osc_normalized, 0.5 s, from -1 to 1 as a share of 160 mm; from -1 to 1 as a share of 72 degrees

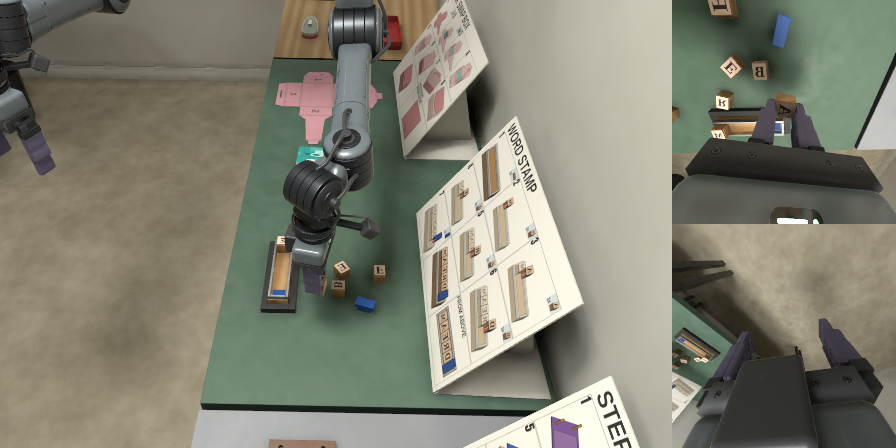R 525 -100 1021, 0 0 -100, 0 -100 0, 94. L 413 388 848, 0 0 -100, 97 24 1, 25. Base. Camera 897 660 1552, -63 -30 -71, -45 89 1

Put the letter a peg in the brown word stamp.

[0.000, 0.000, 0.000, 0.000, 0.000, 0.000, -1.00, -0.147, -0.296, 0.004, -0.005, 0.000, 0.650, 1.00, 0.000, 0.000, 0.000]
